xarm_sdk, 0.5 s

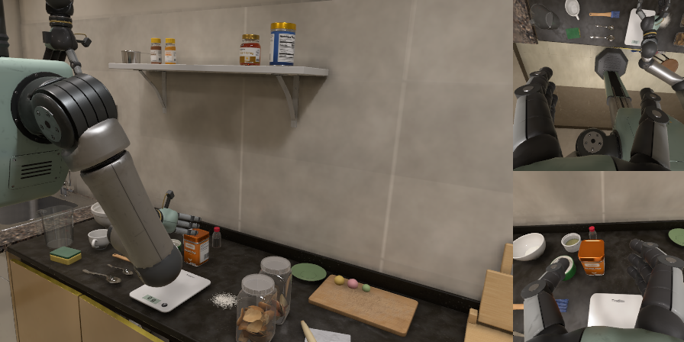R 592 -4 999, 92 8 -39, 9 -100 -1, 91, tips 0 -55 145, 23 54 147, 0 53 147, -23 53 147. L 351 237 1463, 0 0 -100, 0 -100 0, 126, tips 0 76 145, 23 -74 147, 0 -74 147, -23 -74 147. Camera -332 -863 1488, 83 51 -23, 53 -85 4
right.set_servo_cartesian([591.6, -3.9, 998.8, -179.2, -67.3, 4.3])
right.set_gripper_position(611)
right.move_thumb(0.0, -55.2, 144.9)
right.move_index(23.0, 53.5, 146.6)
right.move_middle(0.0, 53.2, 147.0)
right.move_ring(-23.0, 53.2, 146.9)
left.set_servo_cartesian([350.7, 236.9, 1463.2, 180.0, 0.1, 0.1])
left.set_gripper_position(850)
left.move_thumb(0.0, 75.7, 144.9)
left.move_index(23.0, -74.1, 146.5)
left.move_middle(0.0, -74.1, 146.5)
left.move_ring(-23.0, -74.1, 146.5)

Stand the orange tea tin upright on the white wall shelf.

right.set_servo_cartesian([583.1, 25.6, 927.7, -179.4, -67.0, 0.3])
right.move_thumb(0.0, -54.8, 145.0)
right.move_index(23.0, 53.0, 146.6)
right.move_middle(0.0, 53.1, 147.1)
right.move_ring(-23.0, 53.5, 146.9)
left.set_servo_cartesian([350.7, 237.5, 1462.9, 180.0, 0.1, 0.0])
